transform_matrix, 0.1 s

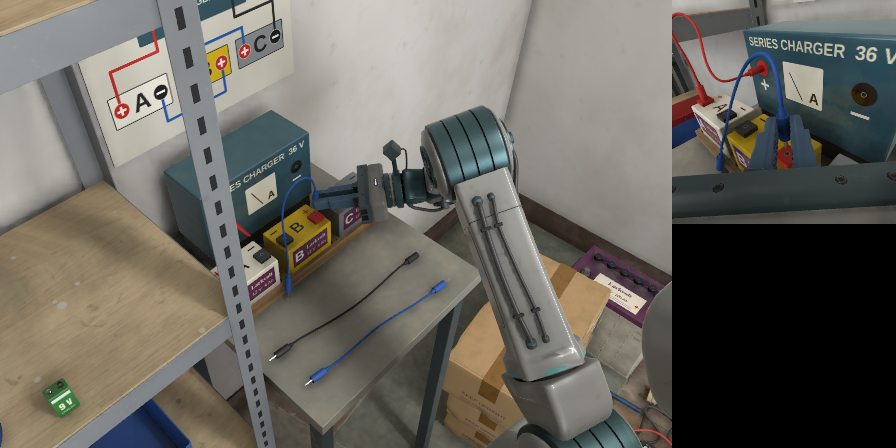R 660 -51 135, 57 80 -17, 81 -58 -1, 12. Base. Camera -16 404 907, 56 -41 -72, -59 -81 -1
matrix: 0.105 0.813 0.573 0.660 0.135 -0.583 0.801 -0.051 0.985 -0.007 -0.171 0.135; gripper: 0.012
base: 0.000 0.000 0.000

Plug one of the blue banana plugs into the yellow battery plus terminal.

matrix: 0.105 0.812 0.573 0.660 0.135 -0.583 0.801 -0.051 0.985 -0.007 -0.171 0.135; gripper: 0.000
